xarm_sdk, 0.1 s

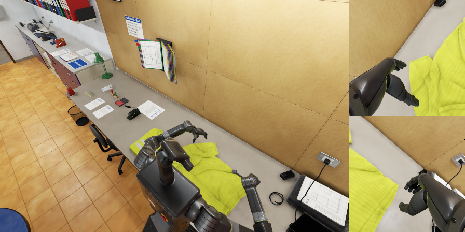R 479 -238 155, 0 0 -100, 100 0 0, 42, tips 15 18 124, 21 75 125, 4 75 125, -13 76 121, -28 78 110. L 563 253 154, 0 0 -100, -91 42 0, 96, tips 15 12 123, 21 -106 124, 4 -106 125, -13 -107 122, -28 -105 102. Base. Camera -244 -351 1359, 49 55 -68, 71 -70 -6
right.set_servo_cartesian([478.7, -238.1, 155.5, -179.9, -0.1, 89.9])
right.set_gripper_position(369)
right.move_thumb(15.2, 18.5, 124.1)
right.move_index(20.8, 75.3, 125.3)
right.move_middle(4.2, 75.1, 124.8)
right.move_ring(-12.7, 76.0, 121.3)
right.move_little(-27.8, 78.0, 109.6)
left.set_servo_cartesian([562.7, 253.0, 153.8, 179.9, -0.2, -115.0])
left.set_gripper_position(850)
left.move_thumb(14.9, 12.2, 122.8)
left.move_index(20.8, -105.8, 124.2)
left.move_middle(3.9, -106.3, 125.4)
left.move_ring(-12.6, -106.7, 121.7)
left.move_little(-27.9, -104.6, 101.9)
base.move(0.0, 0.0, 0.0)

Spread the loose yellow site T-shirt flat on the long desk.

right.set_servo_cartesian([478.2, -237.9, 129.4, -179.9, -0.1, 89.9])
right.set_gripper_position(367)
right.move_thumb(14.5, 18.1, 123.9)
right.move_index(21.0, 75.7, 125.4)
right.move_middle(4.2, 74.9, 124.8)
right.move_little(-27.8, 78.1, 109.6)
left.set_servo_cartesian([563.6, 253.0, 128.6, 180.1, -0.2, -115.0])
left.move_thumb(14.9, 12.5, 123.4)
left.move_index(20.7, -105.8, 124.3)
left.move_middle(4.0, -106.3, 125.9)
left.move_ring(-12.5, -106.8, 121.7)
left.move_little(-27.8, -105.0, 102.4)
base.move(0.2, 0.0, 0.0)
